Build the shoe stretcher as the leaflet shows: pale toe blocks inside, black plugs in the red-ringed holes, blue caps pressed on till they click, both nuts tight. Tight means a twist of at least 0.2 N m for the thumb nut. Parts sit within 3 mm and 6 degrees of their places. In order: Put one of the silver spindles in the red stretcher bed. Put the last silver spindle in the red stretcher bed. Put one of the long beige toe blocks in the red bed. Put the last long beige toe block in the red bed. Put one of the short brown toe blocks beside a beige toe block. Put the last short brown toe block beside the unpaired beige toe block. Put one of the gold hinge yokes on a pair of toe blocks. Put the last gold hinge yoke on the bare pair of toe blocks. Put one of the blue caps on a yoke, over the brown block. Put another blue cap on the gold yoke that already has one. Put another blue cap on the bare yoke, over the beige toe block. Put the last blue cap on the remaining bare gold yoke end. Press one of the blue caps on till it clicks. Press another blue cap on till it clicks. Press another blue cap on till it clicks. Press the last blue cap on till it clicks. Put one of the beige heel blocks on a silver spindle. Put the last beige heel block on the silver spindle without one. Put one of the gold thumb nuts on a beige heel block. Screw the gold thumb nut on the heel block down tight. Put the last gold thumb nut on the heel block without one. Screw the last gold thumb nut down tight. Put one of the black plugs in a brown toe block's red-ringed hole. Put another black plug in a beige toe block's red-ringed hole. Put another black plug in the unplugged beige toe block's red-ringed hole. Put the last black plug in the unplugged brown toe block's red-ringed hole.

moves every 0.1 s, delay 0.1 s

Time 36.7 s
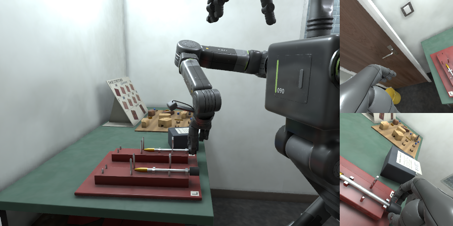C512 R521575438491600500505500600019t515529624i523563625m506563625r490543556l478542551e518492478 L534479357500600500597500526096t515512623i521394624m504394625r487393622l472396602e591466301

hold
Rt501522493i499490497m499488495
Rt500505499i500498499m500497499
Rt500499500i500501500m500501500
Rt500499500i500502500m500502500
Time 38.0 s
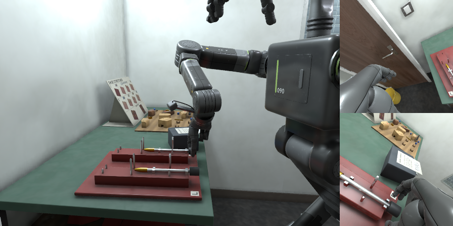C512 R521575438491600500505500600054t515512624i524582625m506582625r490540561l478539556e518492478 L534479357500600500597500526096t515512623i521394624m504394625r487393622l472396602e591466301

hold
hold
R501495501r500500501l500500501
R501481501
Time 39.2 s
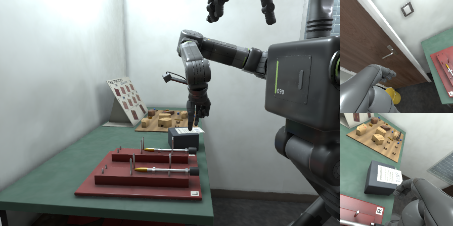C512 R521555448492600501531501595056t515511624i524582625m506582625r490540566l479539560e521480491 L534479357500600500597500526096t515512623i521394624m504394625r487393622l472396602e591466301

R501500527500521500500e506500528
R502500527499520500500e508498528
R501500528499520500500
R501501528499520500500
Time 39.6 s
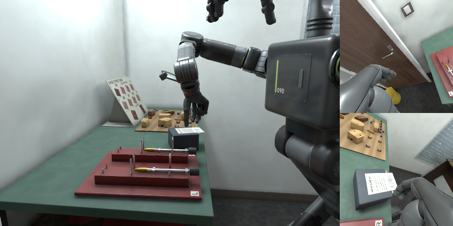C512 R521555458493600502556502583056t515511624i524582625m506582625r490540566l479539560e524480503 L534479357500600500597500526096t515512623i521394624m504394625r487393622l472396602e592466301

R500500527500520500500
R501500526500520500500
R501500527499521500500
R501500527499521501500
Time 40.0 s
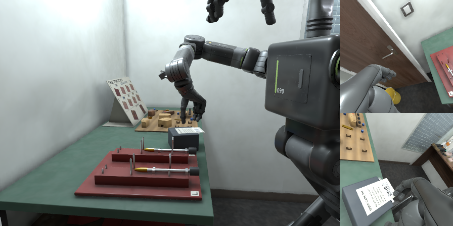C512 R521555469494600504577503564056t515511624i524582625m506582625r490540566l479539560e528481514 L534479357500600500597500526096t515512623i521394624m504394625r487393622l472396602e591466301

R501500527499521501500e517503529
R501501527500520501500e517502526
R501501527500520500500e518503526
R501500527500520500500e519506526
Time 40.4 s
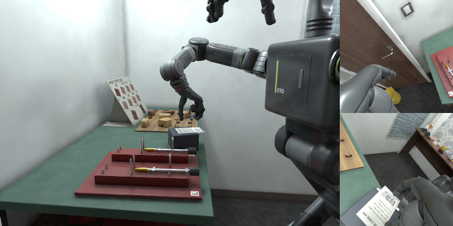C512 R521556480494600505592504539056t515511624i524582625m506582625r490540566l479539560e534483527 L534479357500600500597500526096t515512623i521394624m504394625r487393622l472396602e591466301

R500500526499520501500e521505526
R501500526499520501500
R501500526500520501500
R501500526500521500500
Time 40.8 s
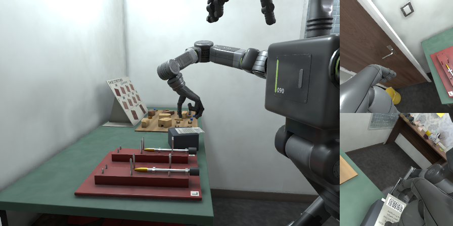C512 R521556490494600505599505513056t515511624i524582625m506582625r490540566l479539560e542485537 L534479357500600500597500526096t515512623i521394624m504394625r487393622l472396602e592466301

R501501526500520500500
R501501526500520501500
R501500526500520501500
R500500526500521501500
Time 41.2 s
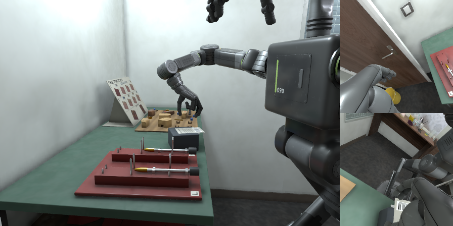C512 R522556500495600506599506485056t515511624i524582625m506582625r490540566l479539560e551489546 L534479357500600500597500526096t515512623i521394624m504394625r487393622l472396602e592466301

R500500526500521501500
R500500525501520501500
R500500526501520501500
R501500526501520501500
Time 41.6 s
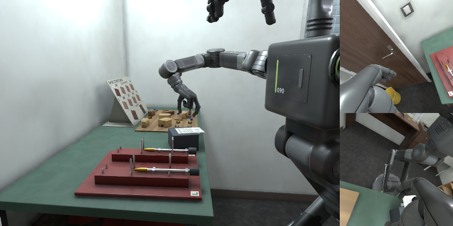C512 R521557511496600508590507458056t515511624i524582625m506582625r490540566l479539560e561492553 L534479357500600500597500526096t515512623i521394624m504394625r487393622l472396602e592466301

R501500526500520501500
R500500525500520501500
R500500525500520501500
R500500525501520501500
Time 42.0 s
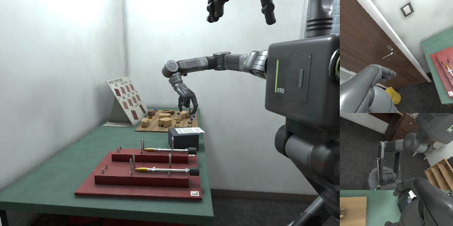C512 R521557522497600508575508434056t515511624i524582625m506582625r490540566l479539560e570496557 L534479357500600500597500526096t515512623i521394624m504394625r487393622l472396602e592466301

R501500525501520501500
R500500525501521500500
R500500526501521500500
R500501526501520501500
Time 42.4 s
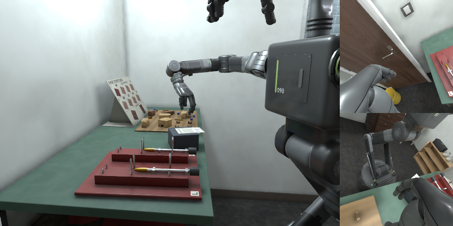C512 R521557532499600510553509416056t515511624i524582625m506582625r490540566l479539560e578500560 L534479357500600500597500526096t515512623i521394624m504394625r487393622l472396602e592466301

R500501525501520501500
R500500525501520501500
R500500525501520500500
R500500525501520501500
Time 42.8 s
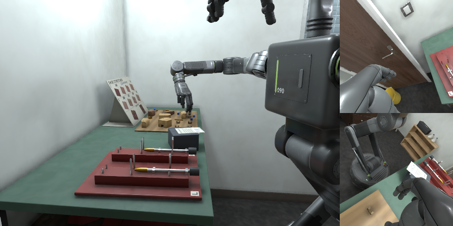C512 R522558543501599510528510404056t515511624i524582625m506582625r490540566l479539560e585503561 L534479357500600500597500526096t515512623i521394624m504394625r487393622l472396602e592466301

R500500525501520501500
R500500525501520501500e513510500
R500500525502520500500
R500500525502521500500
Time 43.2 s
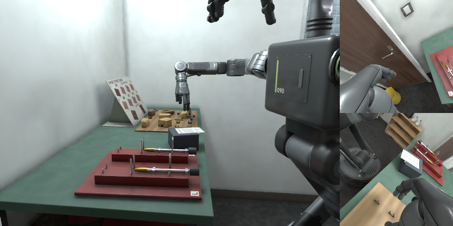C512 R522559553503599511501511401056t515511624i524582625m506582625r490540566l479539560e590505562 L534479357500600500597500526096t515512623i521394624m504394625r487393622l472396602e592466301

R500500525501521500500
R500500525501520500500
R499500525501520500500
R499500525502520500500
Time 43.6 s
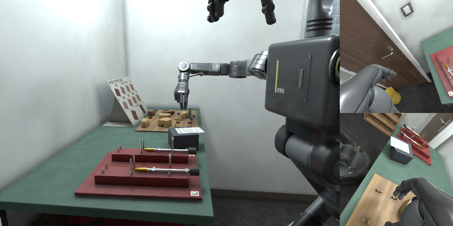C512 R522559563506599510473512405056t515511624i524582625m506582625r490540566l479539560e594508562 L534479357500600500597500526096t515512623i521394624m504394625r487393622l472396602e592466301

R499500525502520500500
R500500525502520500500
R500500525501520500500
R500500525501520500500
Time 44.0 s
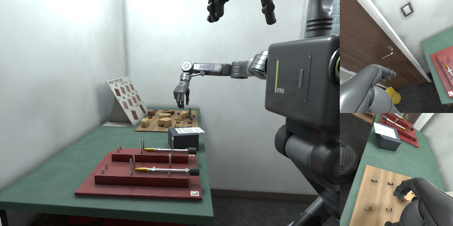C512 R522559574509599510448513416056t515511624i524582625m506582625r490540566l479539560e597509562 L534479357500600500597500526096t515512623i521394624m504394625r487393622l472396602e592466301

R499500523501518500500
R499499514501511500500
hold
hold
